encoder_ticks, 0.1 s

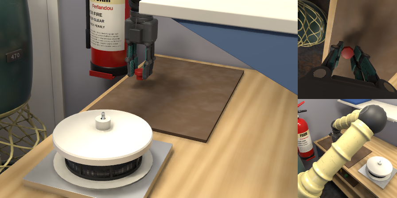R joints 130 9 62 114 -57 -60 -13, 542 150 824, 0 0 -100, 99 15 0, 33. Torso joints 406. Camera 1095 -801 1242, -44 80 -42, 87 49 4
3532,2153,2757,3343,1403,1364,1900,33,406

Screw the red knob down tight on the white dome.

3528,2220,2766,3355,1390,1320,1790,0,405
